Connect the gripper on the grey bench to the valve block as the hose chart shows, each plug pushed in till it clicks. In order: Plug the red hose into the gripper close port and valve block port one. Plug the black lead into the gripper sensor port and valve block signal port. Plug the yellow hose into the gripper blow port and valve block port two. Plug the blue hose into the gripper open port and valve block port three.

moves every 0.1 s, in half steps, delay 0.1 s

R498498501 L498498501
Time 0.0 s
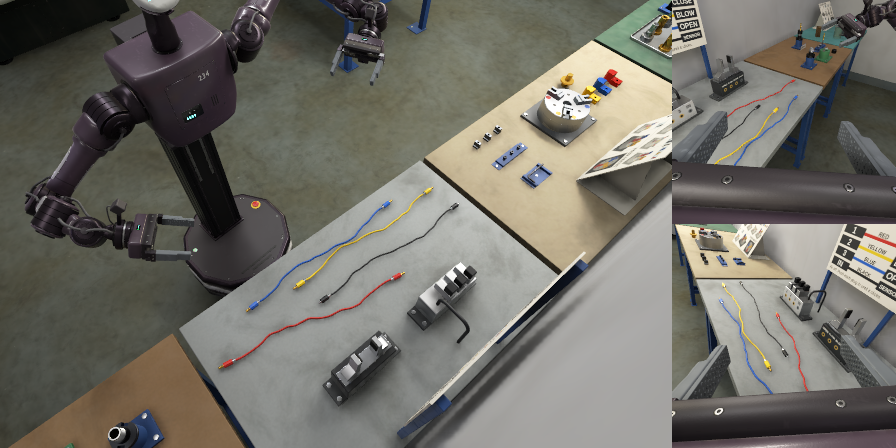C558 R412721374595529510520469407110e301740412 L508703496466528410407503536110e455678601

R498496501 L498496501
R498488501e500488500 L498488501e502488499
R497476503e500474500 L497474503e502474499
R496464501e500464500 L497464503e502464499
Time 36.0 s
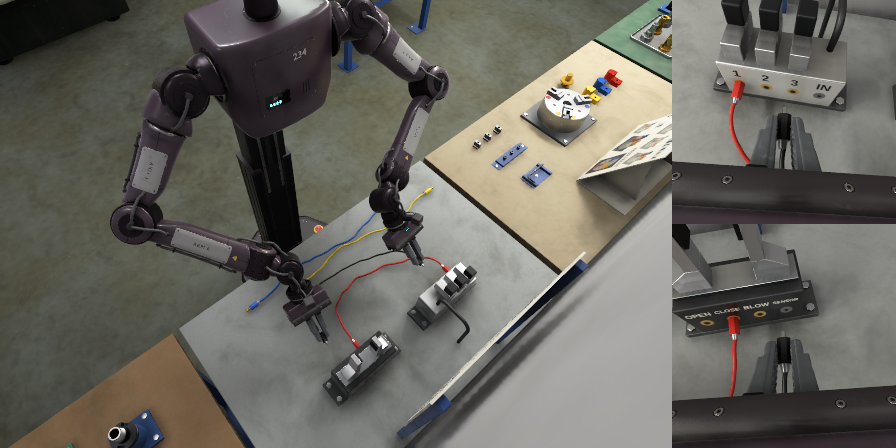C558 R491779328540574446420500440013e388702375 L556778382549571449427501432013e560706487

R514552468500492500500 L495554454500508500500
R514542480500496500500 L502542473500504500500
R509526489 L506528490
R504510498 L506512500
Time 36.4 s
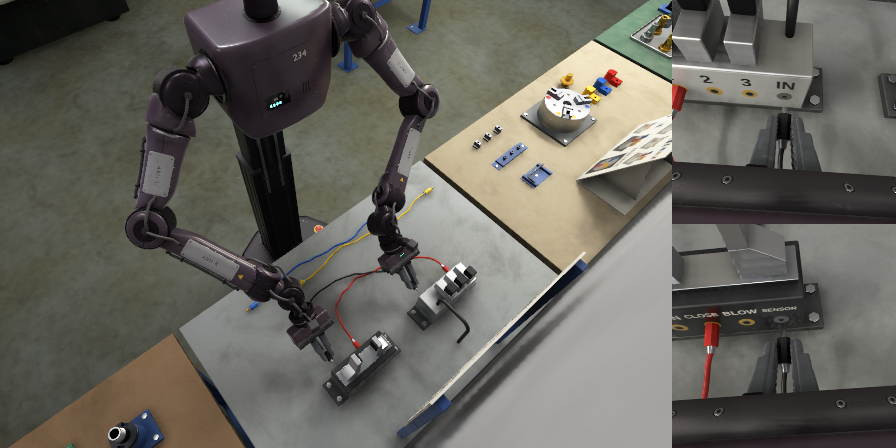C558 R494789321544574449424500435013e394704375 L555788373545571446423501436013e555709480

R500502503 L500502503
hold
R499498502
hold
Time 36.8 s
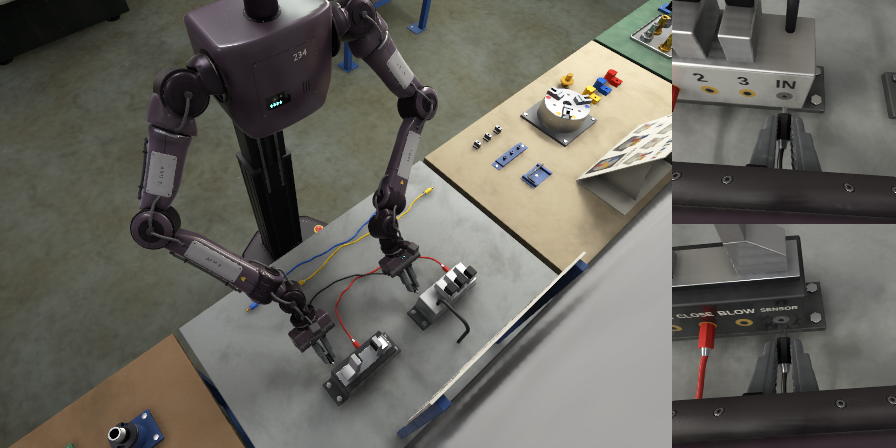C558 R494790321544574449424500435013e395705375 L556790372545571446423500436013e554710479

hold
L503500503
R502496504
hold
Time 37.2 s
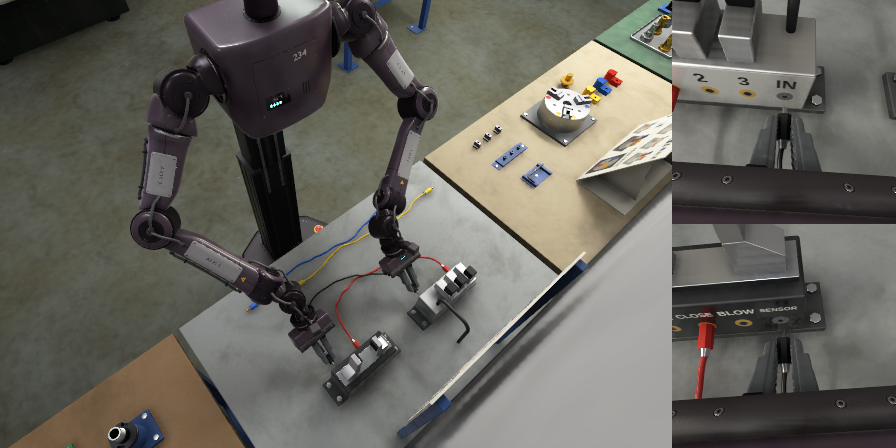C558 R494791321544574449424500435013e395705375 L556790372545571446423500436013e554710479

hold
L500498503
hold
R503498500 L502498501
R505498497 L504498495
R508498494 L506498492
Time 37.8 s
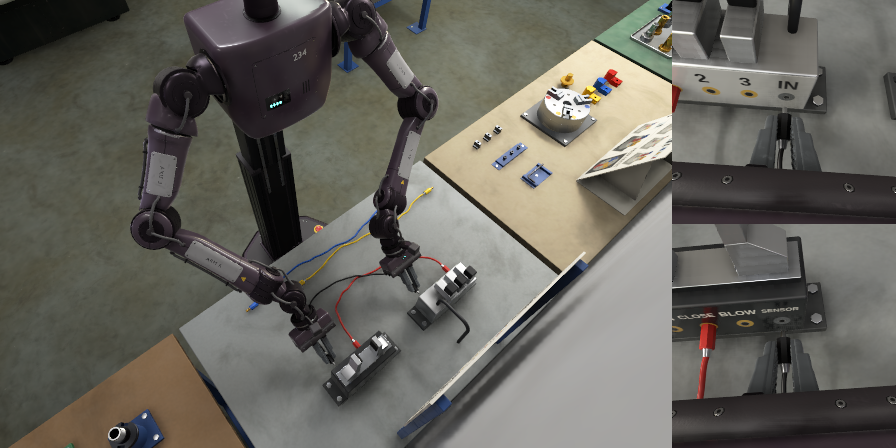C558 R495790321544574449424500435013e396705375 L556790373545571446423500436013e554710479

R506498492 L506498492
R506498492 L508498494
R506498492 L505498494
R508498494 L505498494
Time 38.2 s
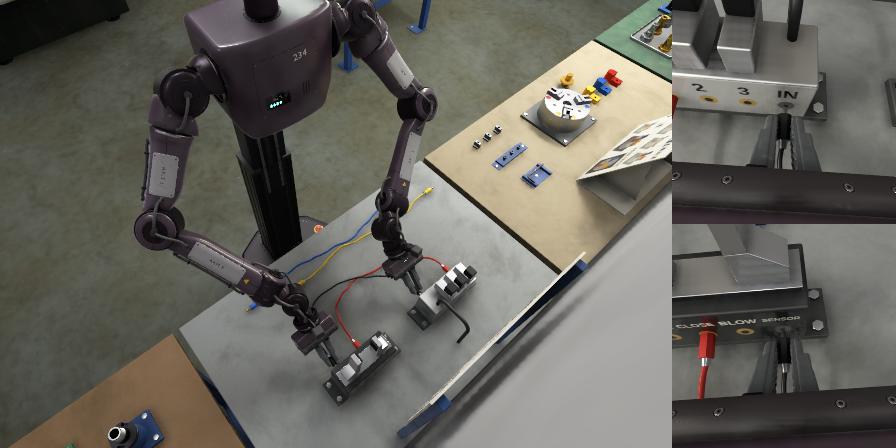C558 R496790319544574449424500435013e398705374 L558790370545571446423501436013e554710478

R509498492 L509498492
R511498491 L512498489
R512498486 L513498488
R514498483 L516498485
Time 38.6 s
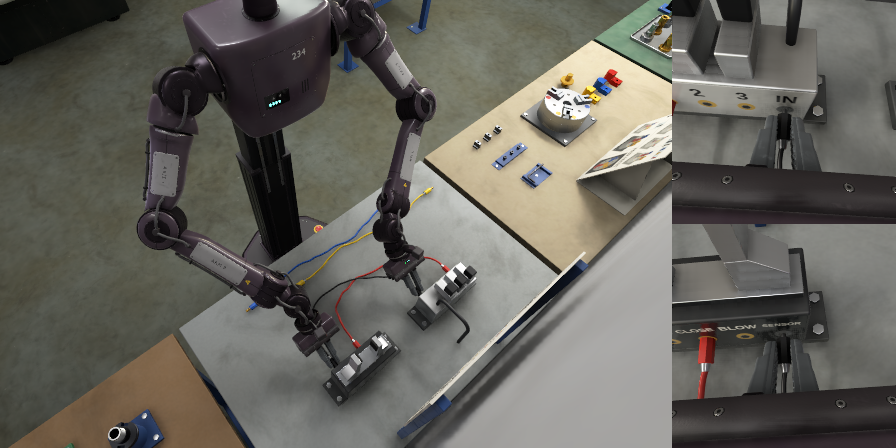C558 R497790318544574449424500435013e400706374 L559790369545572447423501436013e553710477

R517498480 L518498482
R517498480 L518498482
hold
R511498491 L511498491
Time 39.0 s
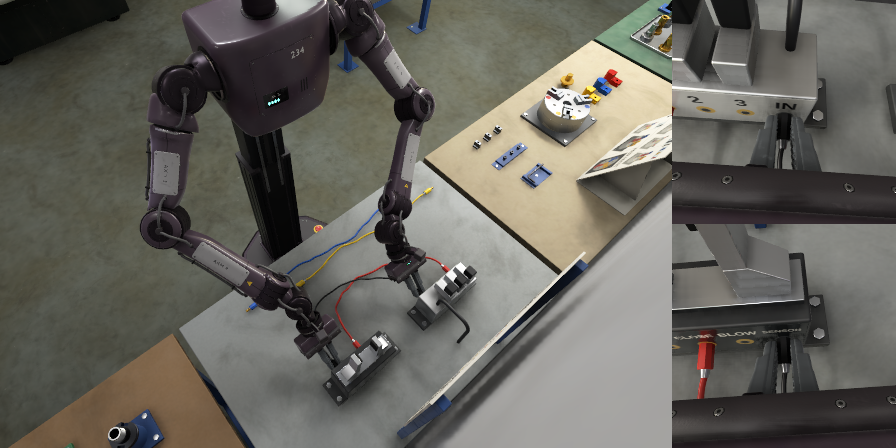C558 R498790317543575449424500435013e402706374 L559790368545572447423501436013e553710475

R505498497 L505498497
R502498501 L500498503
R498498506 L496498507
R496498507 L495498509
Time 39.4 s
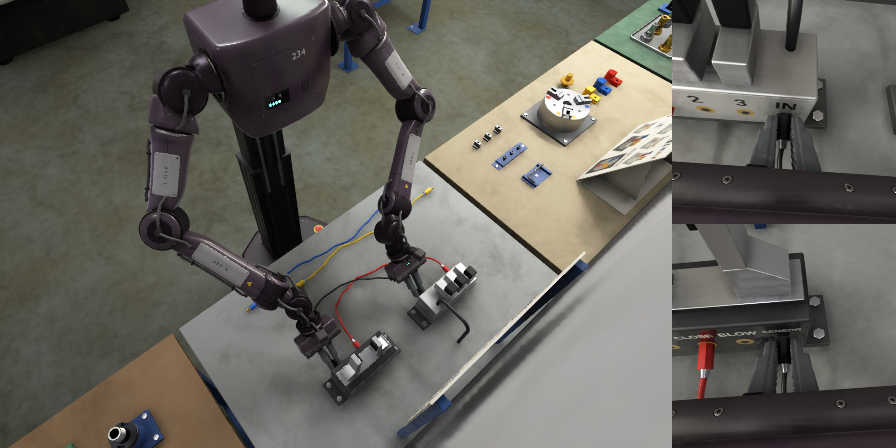C558 R498790317543574449424500435013e400706374 L559790368545572447423501436013e553710476

hold
hold
R496498507500500500515 L496498507500502500515
hold
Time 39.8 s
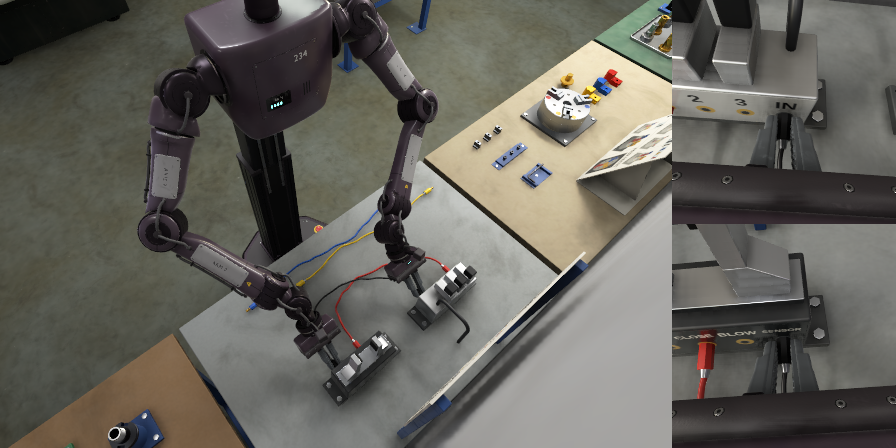C558 R498790317544574449424500435013e399706374 L559790368545571446423500436013e554710477

hold
hold
hold
hold
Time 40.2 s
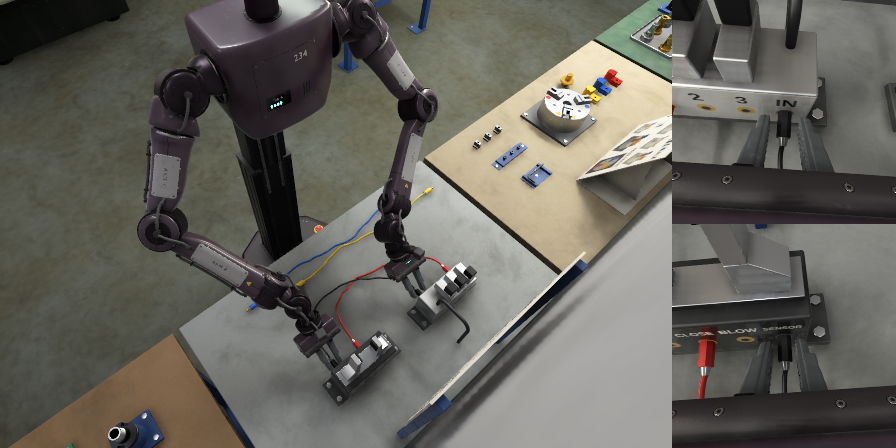C558 R498791318544574449424500435028e399706374 L559790369545571446423500436028e554710477

hold
R501498498
hold
hold
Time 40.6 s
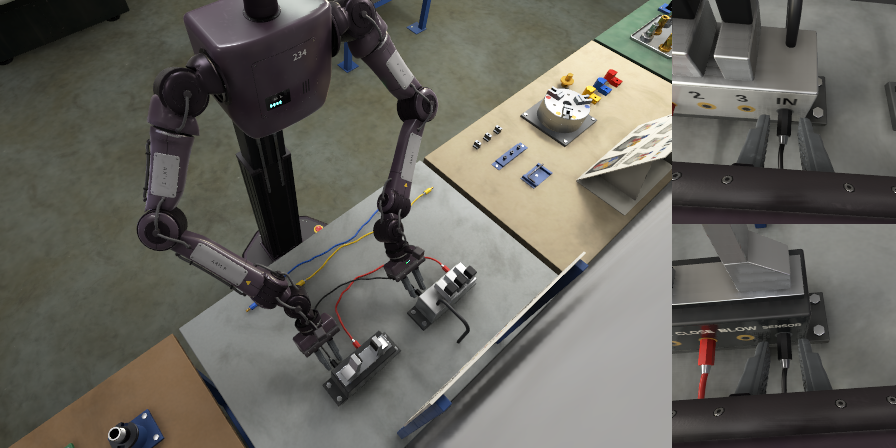C558 R497790318544574449424500435028e399706374 L559791369545571446423500436028e554710477

hold
hold
hold
R499500504
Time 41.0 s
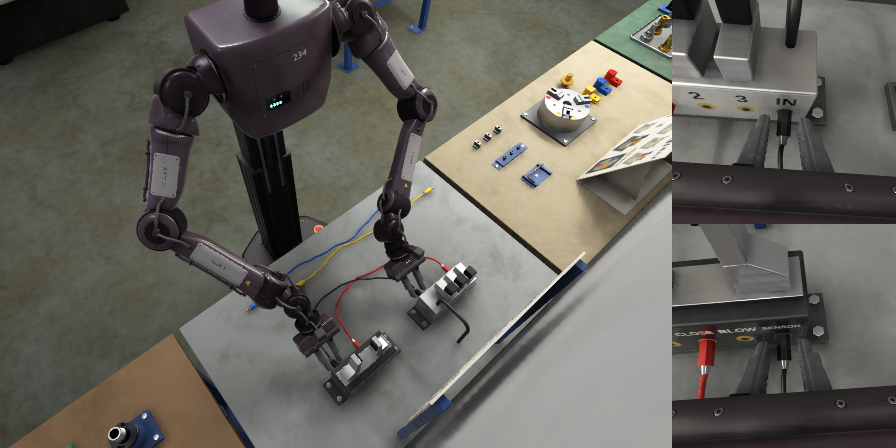C558 R497790318544574449424500435028e399706374 L559790369545571446423500436028e554710477

hold
hold
hold
R494482510 L495482512500498500500
R486464520500504500500 L491466526500494500500
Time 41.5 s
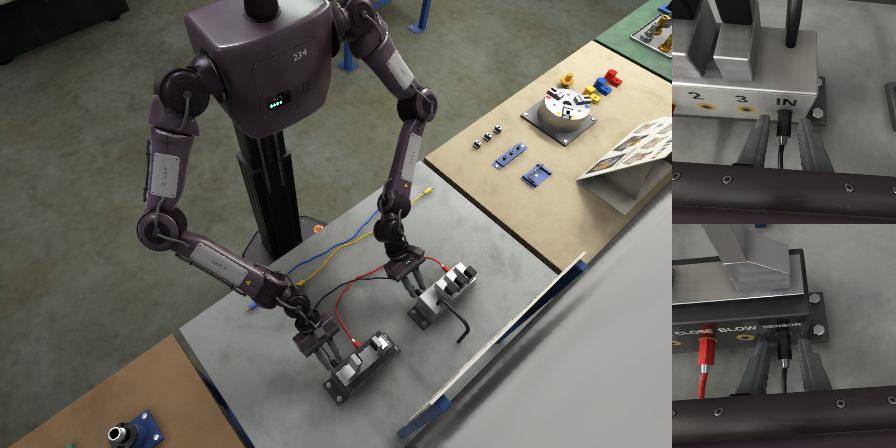C558 R497791318544574449424500435028e399706374 L559790369545571446423500436028e554710477

R478450539502514501500 L491450553500484503500
R470444556503524503500 L496444578502474504500
R471448562503532503500 L503450589502468504500
R476462559504536501500 L510464590503464505500
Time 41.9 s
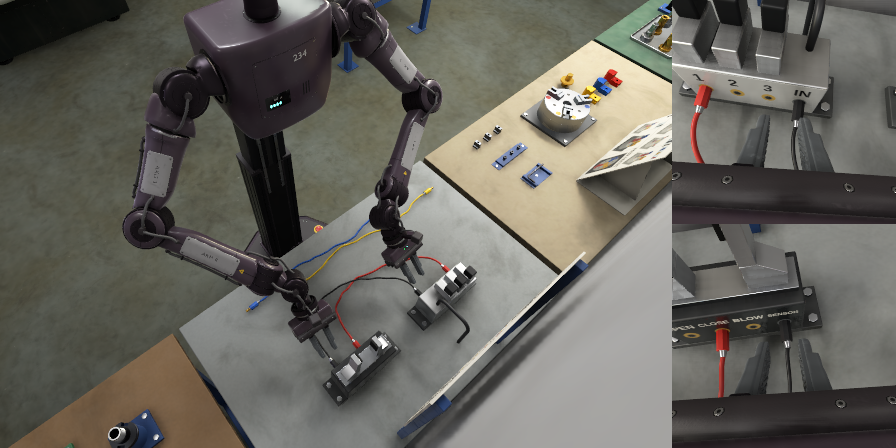C558 R493781325538575446418500443028e391703375 L557781380549572452431499428028e558708486

R480476554504536501500 L515476587503462505500
R480484551502536501528 L518482584503462503528
R480486551502536501500 L516486582503462503500
R481488553502538501500 L515488584503462503500
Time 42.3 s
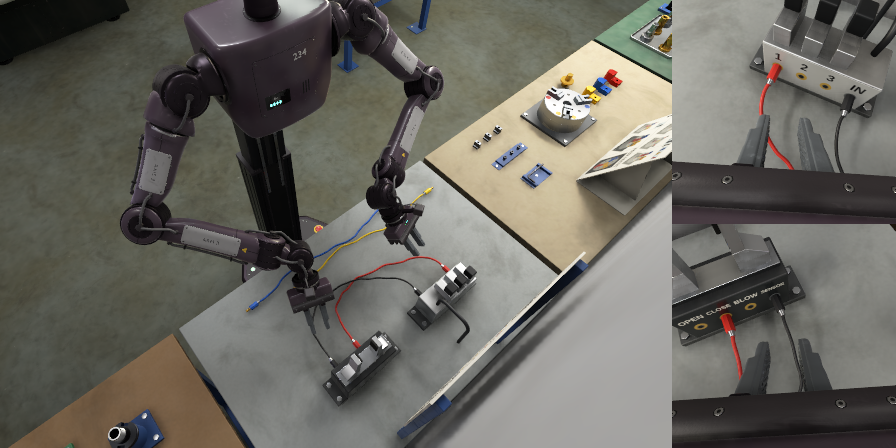C558 R488775338522577439406501467028e390705377 L560775399558575468453499412028e560706496

R481490553502538501500 L515492584502462501500
R481492553502536501500 L516494582502462501500
R480496551500536503500 L516496582503462500500
R480498551500536503500 L516498582503462500500
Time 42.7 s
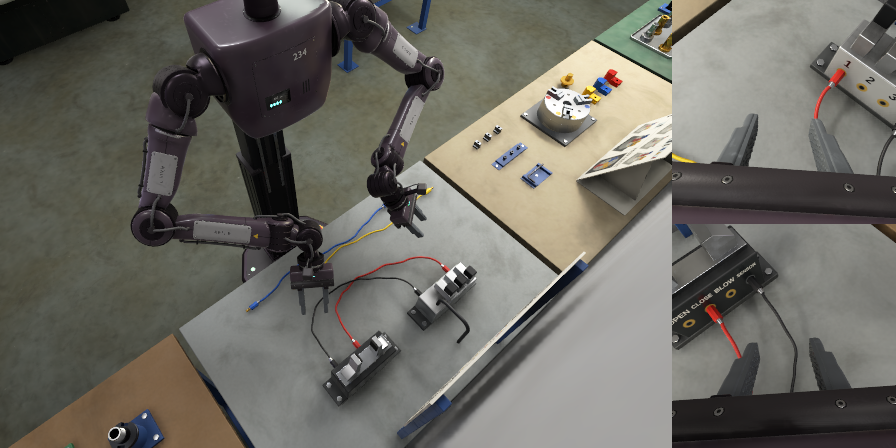C558 R483773350502578437400500498056e396708378 L564773419563577489483499401056e561704506

R480502548500536503500 L515502581503462500500
R480506551502536501500 L515504581501462498500
R480506551500534500500 L515506581501464498500
R480510551499534502500 L515510581501464498500e495496525
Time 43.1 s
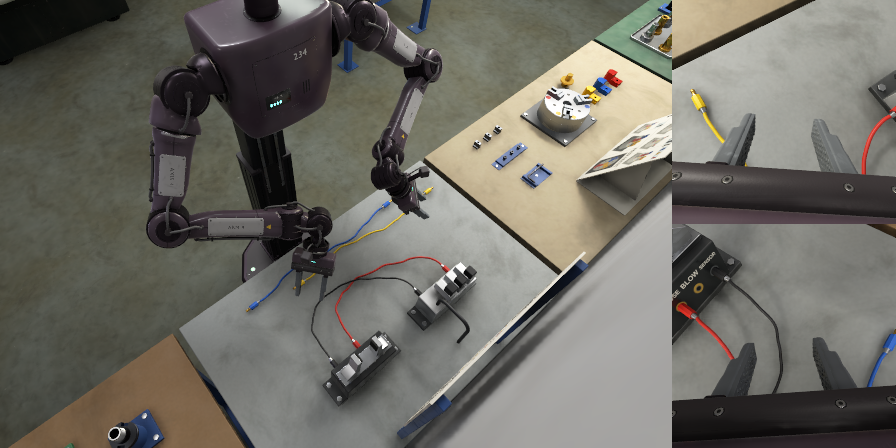C558 R479773360486578439402499522056e401710378 L567773434564577506508500400056e560703512

R480514548499536502500 L513514580503462497500
R481520547499538502500 L513518577503462497500
R482526545497538503500 L513524571501464496500
R482530543496536502500 L512532569501464496500
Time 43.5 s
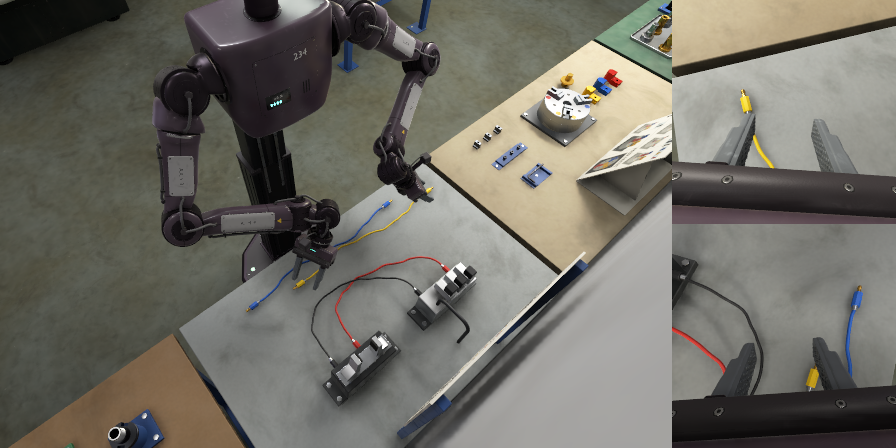C558 R475776370469577444412499548056e407714382 L571776452560576524536501407056e558702518

R482538540497536500500e532520527 L511538564502464494500
R484542537497534500500 L507542556504466495500
R488536526497528500500 L506534539503476497500
R493526515499518502500 L502524523500486497500
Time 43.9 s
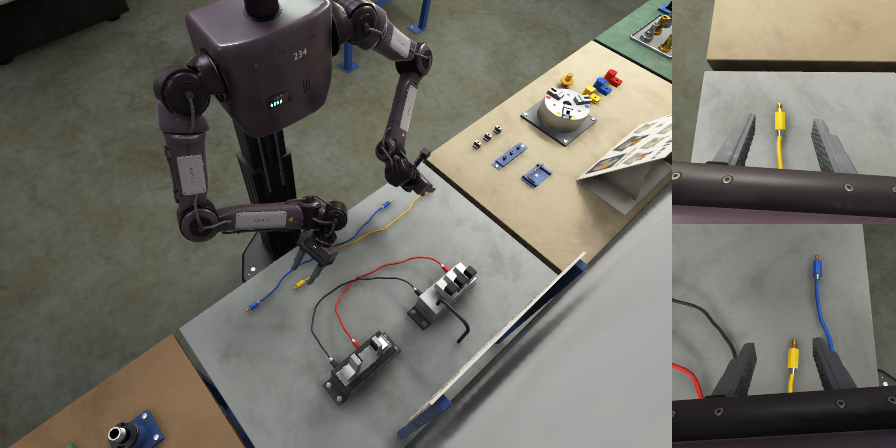C558 R472786380453575454430500572056e415719389 L574786467553573542562501421056e552707521

R495514506500508500500 L499512510500492497500
hold
L497498500
hold
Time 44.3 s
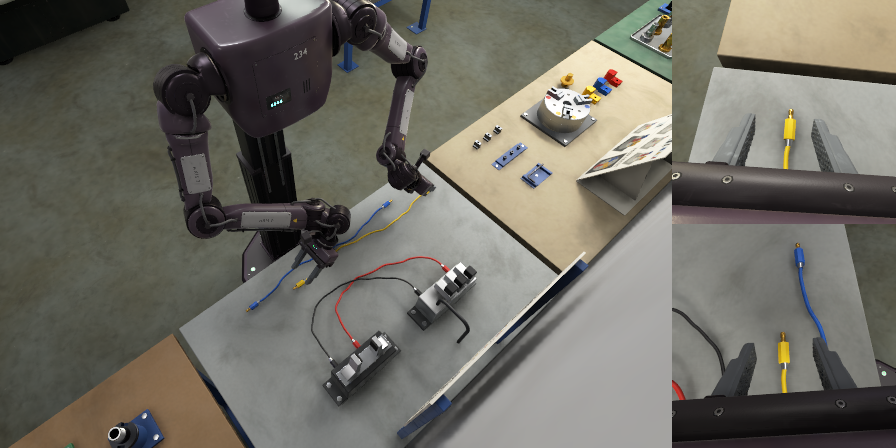C558 R471788381450575457435500576056e416720390 L575789469552573545565500424056e551708520

hold
hold
L497498500
R497500497 L496498499
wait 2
